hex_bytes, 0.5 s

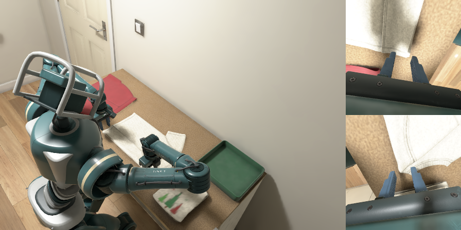R -10 1038 735, 5 100 6, 71 -8 70, 34. L -287 1040 1008, 6 100 5, -71 8 -70, 34. Base. Camera 1097, 6 67 74, 100 -9 0

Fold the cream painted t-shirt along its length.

83A93C6A28C08047DFB1B8077116A97497F17E2AFF800800800
